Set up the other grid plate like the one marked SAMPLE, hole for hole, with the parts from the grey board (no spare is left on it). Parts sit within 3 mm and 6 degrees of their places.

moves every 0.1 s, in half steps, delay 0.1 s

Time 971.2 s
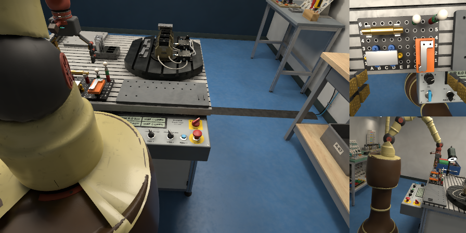C542 R394609450502600500600498499132e418463382

R495496487
R496496490
R498496490
R499496491
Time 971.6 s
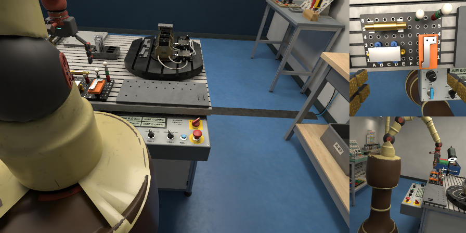C542 R392609448502600499600498499132e417462381

R500496494
R500496496
hold
hold
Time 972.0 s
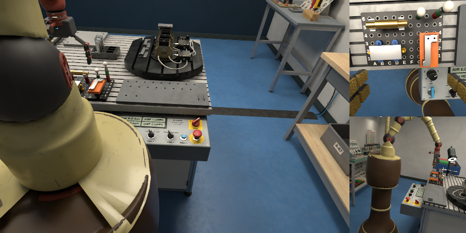C542 R392609446502600499600498499132e417462380

hold
hold
hold
hold
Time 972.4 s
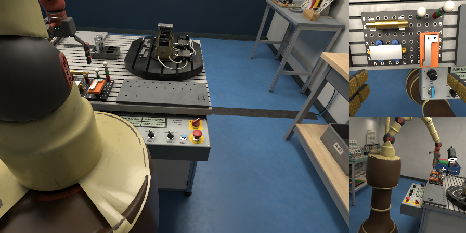C542 R392609446502600499600498499132e417462380

hold
hold
hold
hold
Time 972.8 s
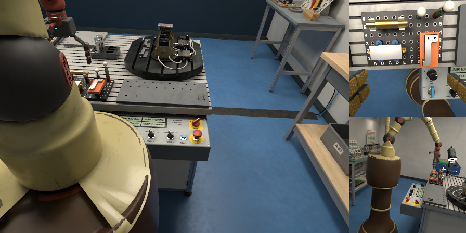C542 R392609446502600499600498499132e417462380

done
